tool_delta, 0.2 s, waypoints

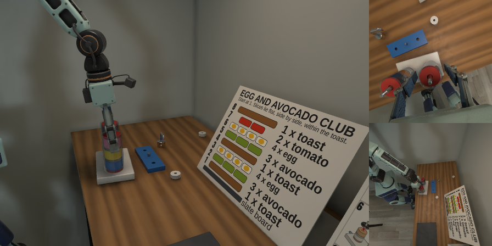R -210 329 762, 11 99 3, 28 0 -96, 84. Base. Camera 452, 0 34 94, 100 -1 0

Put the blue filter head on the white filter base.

R525509465499499511500 B500500500
